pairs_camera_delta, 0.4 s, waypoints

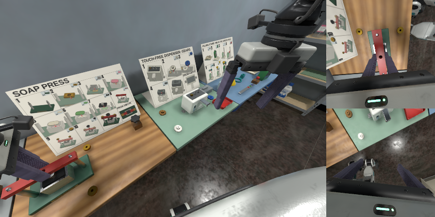R 239 -15 345, 0 72 70, 100 -2 2, 128. L -377 197 346, -1 71 70, 62 55 -56, 30. Base. Camera 1277, 0 -72 -70

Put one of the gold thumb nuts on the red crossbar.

R: position x=+0 y=+0 z=+0 | L: position x=+0 y=-3 z=-4 rotation rx=-0.6 ry=+0.0 rz=-0.8 grip=+15 | base forward=+0 left=+0 turn_left=+0.0
